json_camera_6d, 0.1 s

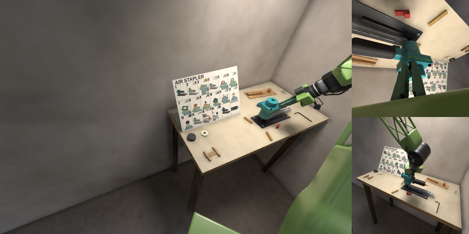R 575 -63 838, -53 40 75, -43 63 -64, 9. Base. Head 23 45. Camera 692, 0 -71 -71
{"arm": {"position": [0.575, -0.063, 0.838], "rotation": [0.731, 0.662, 0.165, -0.431, 0.635, -0.641], "gripper": 0.009}, "base": [0.000, 0.000, 0.000], "head": [0.407, 0.784]}

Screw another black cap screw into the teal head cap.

{"arm": {"position": [0.576, -0.061, 0.839], "rotation": [0.731, 0.663, 0.164, -0.432, 0.635, -0.641], "gripper": 0.000}, "base": [0.000, 0.000, 0.000], "head": [0.407, 0.784]}
